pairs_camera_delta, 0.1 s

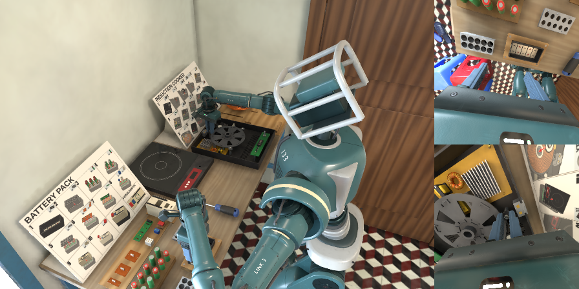R -35 -73 1660, 4 77 63, -81 -34 47, 13. L -65 312 1019, 4 77 64, 40 -60 69, 80. Base. Camera 1856, -4 -77 -64

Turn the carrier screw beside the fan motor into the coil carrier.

R: rotation rx=-1.2 ry=-21.2 rz=-17.5 | L: position x=+0 y=+0 z=+0
